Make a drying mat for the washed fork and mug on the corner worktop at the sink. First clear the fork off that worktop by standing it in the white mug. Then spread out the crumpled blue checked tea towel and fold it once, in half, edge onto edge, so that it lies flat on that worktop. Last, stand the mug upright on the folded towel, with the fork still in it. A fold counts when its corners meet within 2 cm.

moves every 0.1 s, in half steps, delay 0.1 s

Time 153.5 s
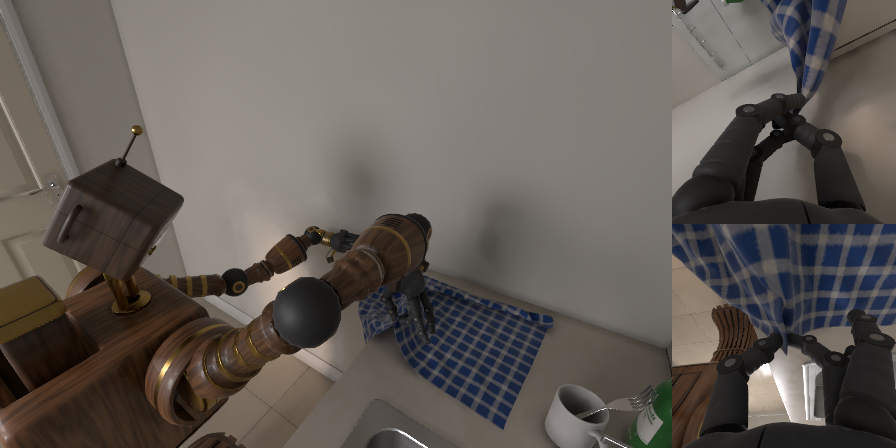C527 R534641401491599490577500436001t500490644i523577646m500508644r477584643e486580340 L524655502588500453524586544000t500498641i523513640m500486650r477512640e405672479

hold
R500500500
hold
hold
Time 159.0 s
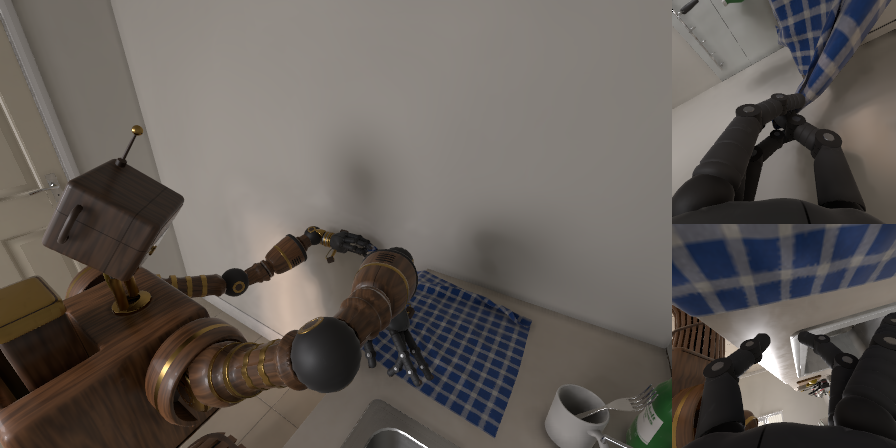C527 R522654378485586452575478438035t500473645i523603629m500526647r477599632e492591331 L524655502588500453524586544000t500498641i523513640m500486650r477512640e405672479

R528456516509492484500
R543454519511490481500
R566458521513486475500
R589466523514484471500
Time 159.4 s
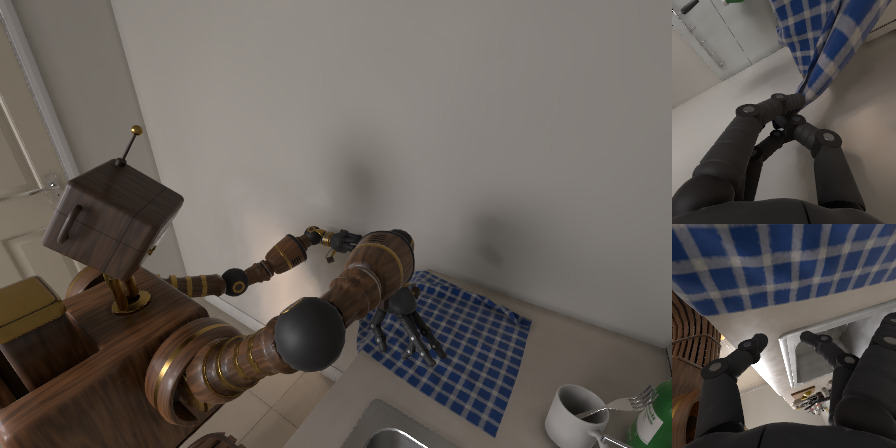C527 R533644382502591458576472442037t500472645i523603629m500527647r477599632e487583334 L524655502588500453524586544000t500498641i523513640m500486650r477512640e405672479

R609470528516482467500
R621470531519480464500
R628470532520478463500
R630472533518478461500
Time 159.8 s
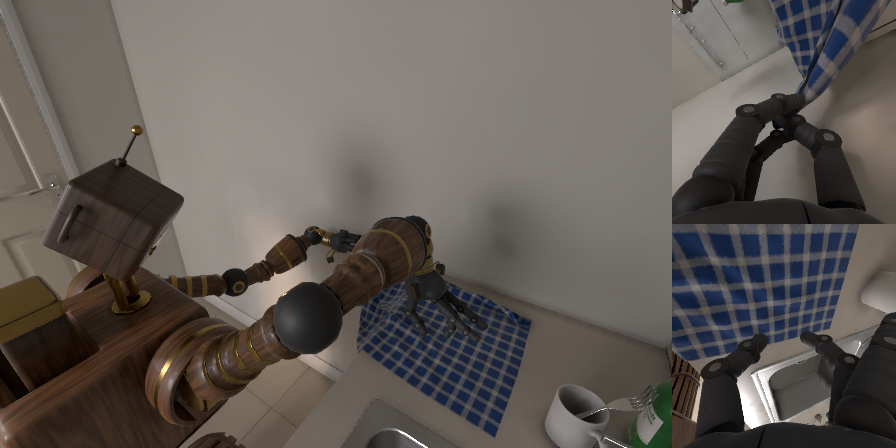C527 R559638389530591473576460449037t500472645i523603629m500527647r477599632e487582339 L524655502588500453524586544000t500498641i523513640m500486650r477512640e405673479

R629488537518478461500
R626508545519476464500
R616520548516476467500
R604524544515478469500
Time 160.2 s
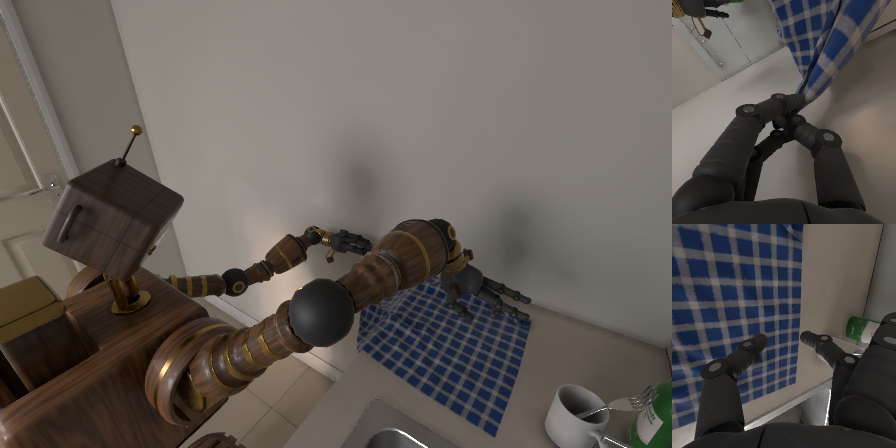C527 R587638399556583492572447455037t500472645i523603629m500527647r477599632e493585345 L524655502588500453524586544000t500498641i523513640m500486650r477512640e405673479

R589524538514480473500
R575520533513484475500
R562516528513486479500
R549514521509488484500
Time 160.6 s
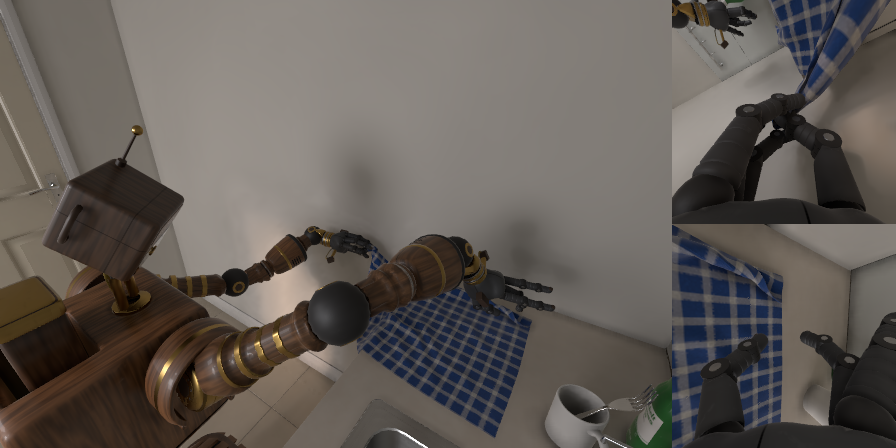C527 R605642407570572507567438459037t500472645i523603629m500527647r477599632e498591349 L524655502588500453524586544000t500498641i523513640m500486650r477512640e405673479

R532512514505492489500
R519508509505496494500
R509502504
hold
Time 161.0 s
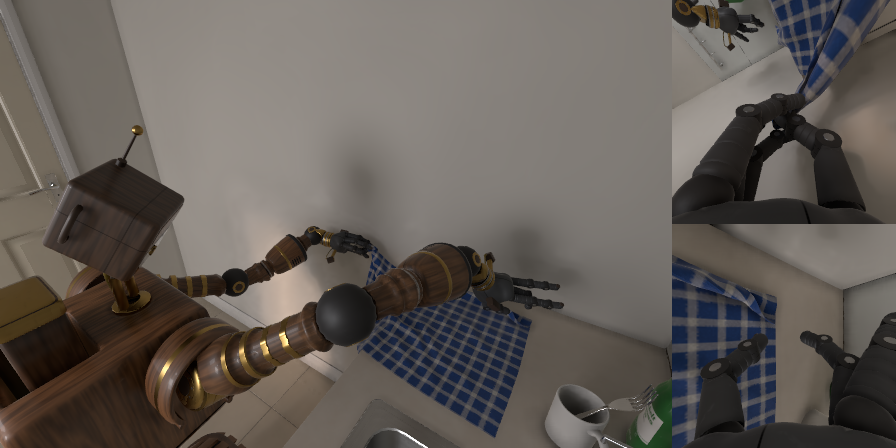C527 R610643409573568512566436460037t500472645i523603629m500527647r477599632e500593351 L524655502588500453524586544000t500498641i523513640m500486650r477512640e405672479

hold
hold
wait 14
R504502495502500497500t500496500m500504500
R505506489505500496500t500491500m500509500
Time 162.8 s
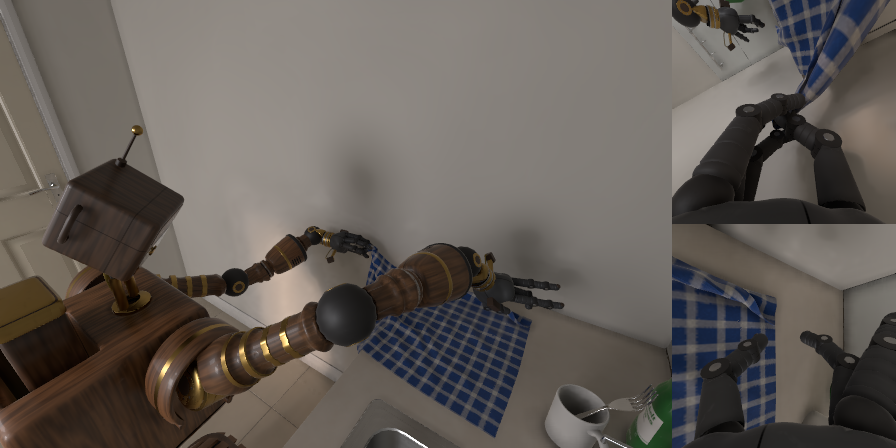C527 R611643409574567512565436459038t500471645i523603629m500527647r477599632e501593350 L524655502588500453524586544000t500498641i523513640m500486650r477512640e405672479

R510516480514502495500
R516522472518504493500
R520528465521504491500
R522532467523504489500
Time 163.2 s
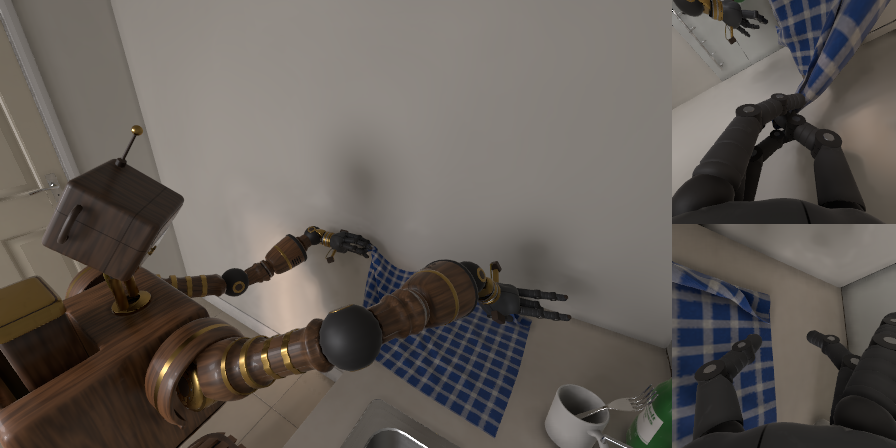C527 R614648404577561519561438450054t500464645i523603629m500535647r477599632e503600340 L524655502588500452524586544000t500498641i523513640m500486650r477512640e405672479

R522532477519502491500
R522528487512502494500
R517520497505502496500
R512512504
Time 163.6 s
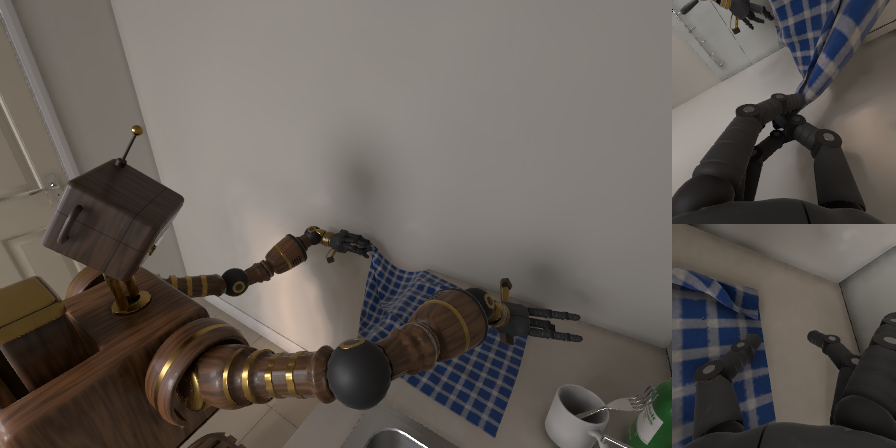C527 R619655401580555523557441443055t500463645i523603629m500535647r477599632e505608335 L524655502588500453524586544000t500498641i523513640m500486650r477512640e405672480

R513504509501500498500
R515502516
R519500521
R518500526
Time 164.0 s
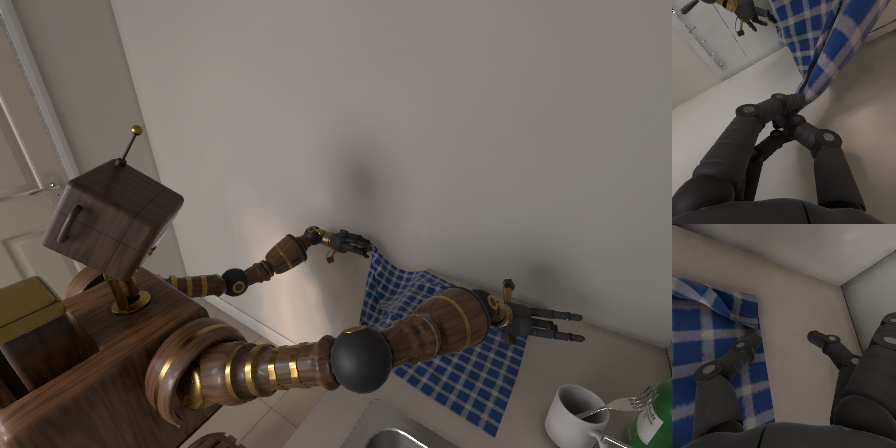C527 R623655404581554523557441442055t500463645i523603629m500535647r477599632e506605343 L524655502588500453524586544000t500498641i523513640m500486650r477512640e405672479

R517498525
R518498523
R519498524
R518498526
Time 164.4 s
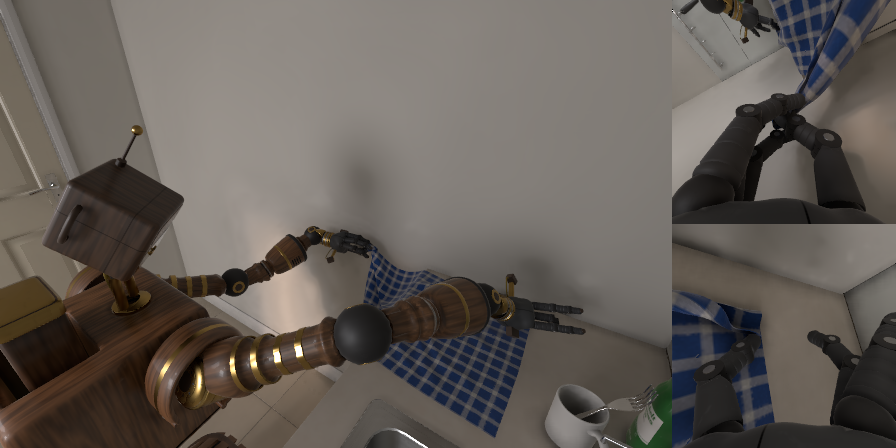C527 R627655409580554524557441443055t500463645i523603629m500535647r477599632e508604354 L524655502588500453524586545000t500498641i523513640m500486650r477512640e405673479

R517498525
R516498522
R516498519
R512498514
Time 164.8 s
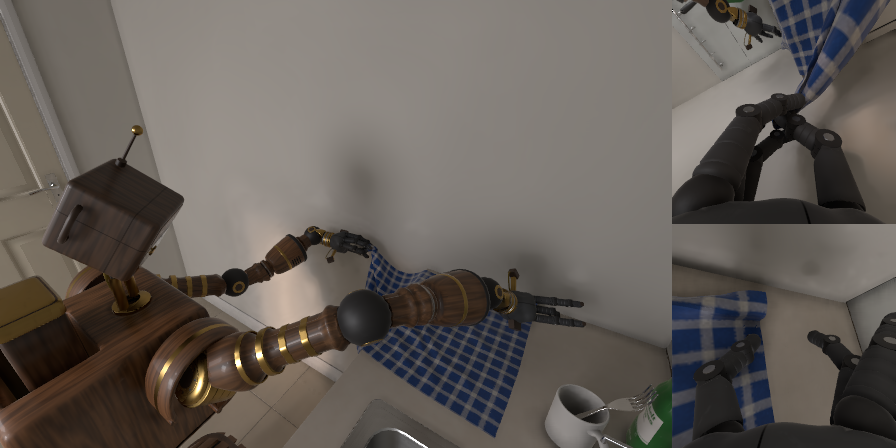C527 R631655414580555523557441443055t500463645i523603629m500535647r477599632e509605363 L524655502588500453524586544000t500498641i523513640m500486650r477512640e405673479

R506498509
hold
hold
hold
hold
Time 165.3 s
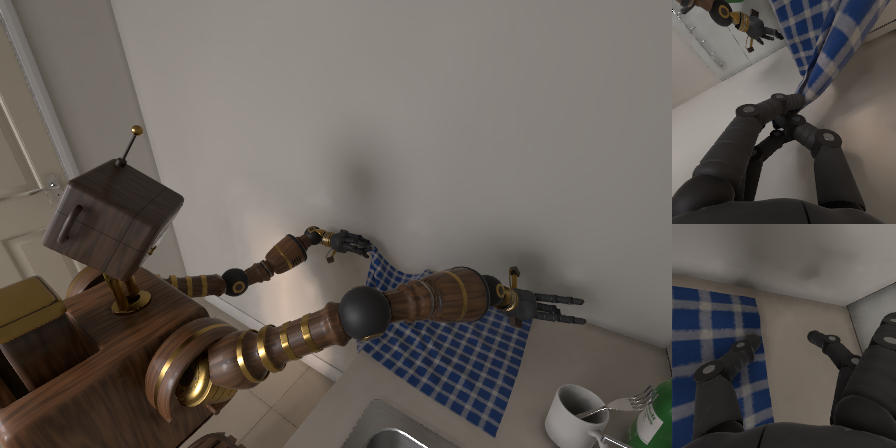C527 R632655416581554523557441443055t500463645i523603629m500535647r477599632e509605365 L524655502588500453524586544000t500498641i523513640m500486650r477512640e405672479

R500498500 L500500500
R500492500e500492500 Le497496498
R498482499e500482500 Le500492497
R498474499e500474500 L498500499e498488496
R498470499e502470501 Le495484496
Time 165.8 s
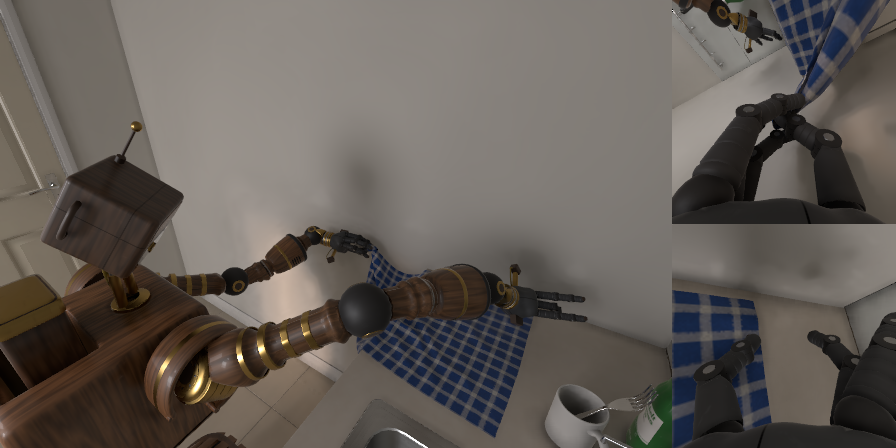C527 R631652416581554523557441443055t500463645i523603629m500535647r477599632e509602365 L524655502588500453524586544000t500498641i523513640m500486650r477512640e405671479

R500466500e502466501 Le495478496
R500464500e502464501 Le497474498
R500462500e500462500 Le497474498
R498464499e500464500 Le497474498
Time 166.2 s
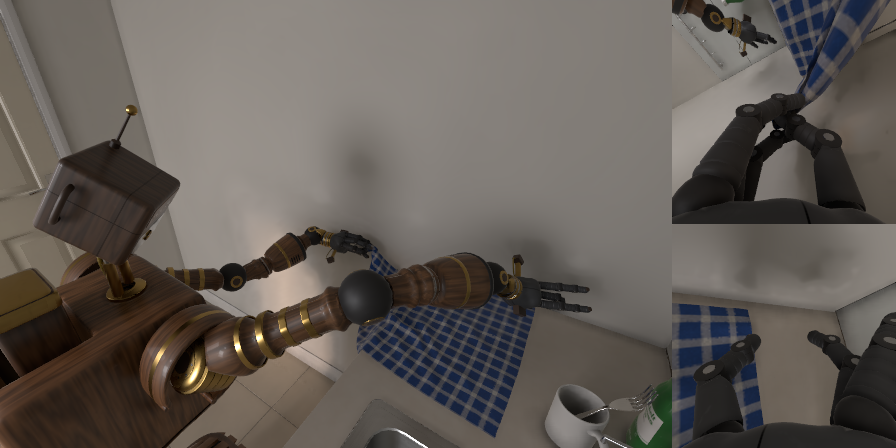C527 R632644416581554523557441443055t500463645i523603629m500535647r477599632e509594365 L524655502588500453524586544000t500498641i523513640m500486650r477512640e404665479

R498468499e500468500 Le497476498
R500474500e500474500 L500498500e498480499
R500482500e500482500 Le498484499
R500490500e500490500 L500498500
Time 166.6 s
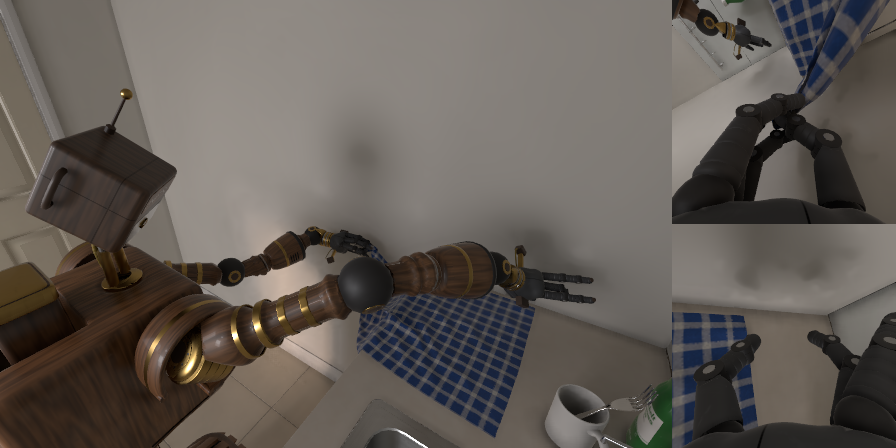C527 R632638416581554523557441443055t500463645i523603629m500535647r477599632e509588365 L524655502588500453524586544000t500498641i523513640m500486650r477512640e404660479

hold
hold
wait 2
Rt500497501i500499501m500502501r500503498
Rt500488503i500492506m500512502r500496503
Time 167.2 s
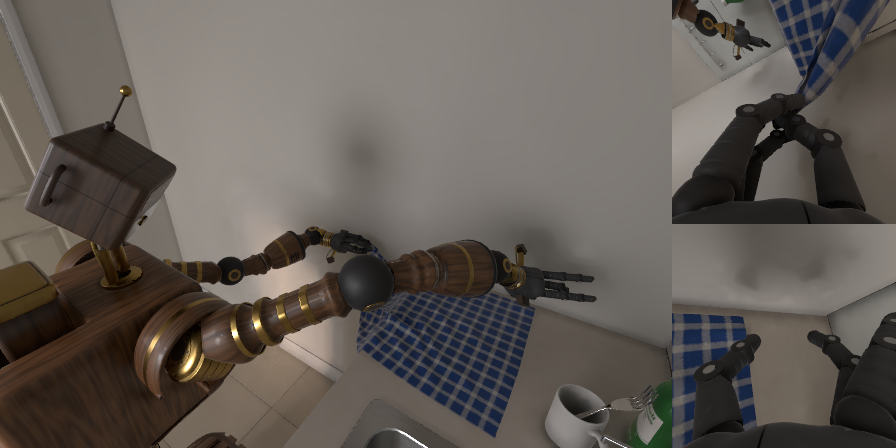C527 R632638416581554523557441443055t500463645i523603629m500536647r477599632e509588365 L524655502588500453524586544000t500498641i523513640m500486650r477512640e404660479

Rt500478503i500485511m500525502r500487509
Rt500468500i500479513m500529500r500478513
Rt500470498i500478512m500527498r500479512
Rt500480497m500517497r500485507
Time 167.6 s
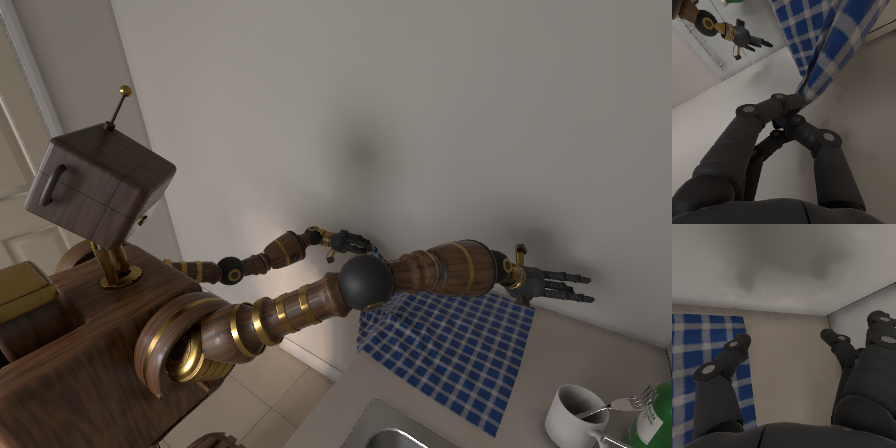C527 R632638416581554523557441443103t500440648i523586641m500561649r477585642e509588365 L524655502588500453524586544000t500498641i523513640m500486650r477512640e404660479

Rt500489497
Rm500504499
hold
R496494499499498502500t500507499i500491500m500491500r500492500
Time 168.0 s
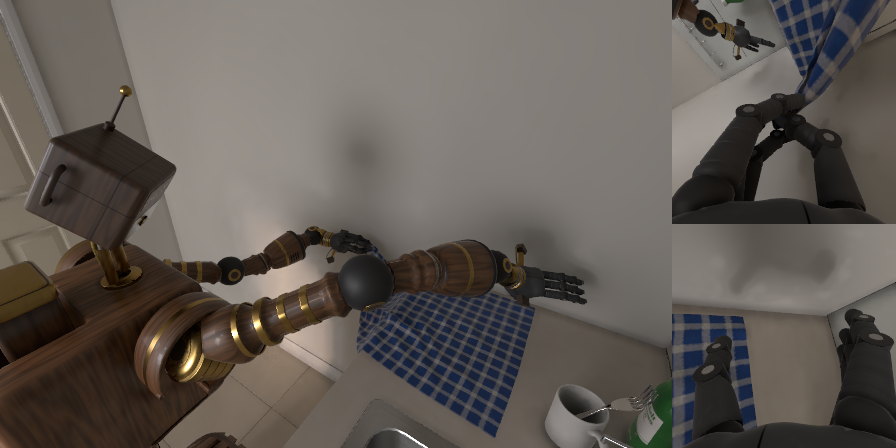C527 R632638416581554523557441443126t500426645i523574647m500574646r477574647e509588365 L524655502588500453524586544000t500498641i523513640m500486650r477512640e404660479

R490490497497496500500t500511500i500488500m500487500r500488500
R479484495493492500500t500511500i500489500m500488500r500488500
R468474494488488499500t500509500i500490500m500489500r500489500
R453466493484484498500t500507500i500489500m500488500r500489500
